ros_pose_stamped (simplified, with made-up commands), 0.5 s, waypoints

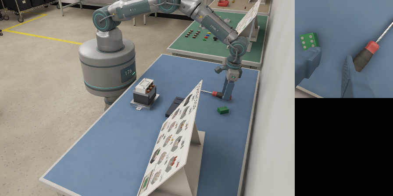R 738 38 64, -7 -3 -100, -38 92 0, 42. Base. Camera 954 -1009 732, -45 69 -57, 84 54 -2
pose: {position: {x: 0.7378, y: 0.0379, z: 0.0637}, orientation: {x: 0.194, y: -0.980, z: 0.006, w: 0.039}}
gripper: {position: 0.0418}
base: {forward: 0.0000, left: 0.0000, turn_left: 0.000}

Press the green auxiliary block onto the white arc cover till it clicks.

pose: {position: {x: 0.7460, y: -0.0305, z: 0.0444}, orientation: {x: 0.405, y: -0.914, z: -0.003, w: -0.014}}
base: {forward: 0.0002, left: 0.0007, turn_left: 0.000}
